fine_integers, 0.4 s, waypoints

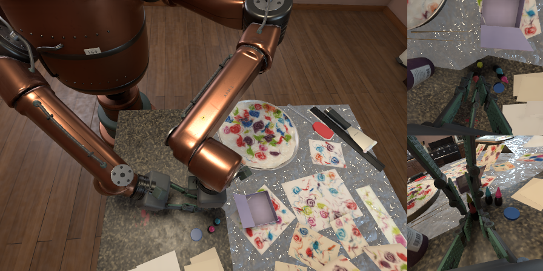R 627 368 23, 16 84 -52, 98 -19 0, 19. L 627 382 66, 0 -1 -100, 100 -5 0, 20. Camera 763 323 684, -49 10 -87, 8 99 7
62661,36785,2289,-17712,-14616,-10004,1886,62688,38241,6552,22737,21593,-24,1998

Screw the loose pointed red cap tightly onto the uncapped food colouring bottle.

62659,36746,2318,-17711,-14617,-10012,45,62726,38219,6513,19538,24502,-5,2000
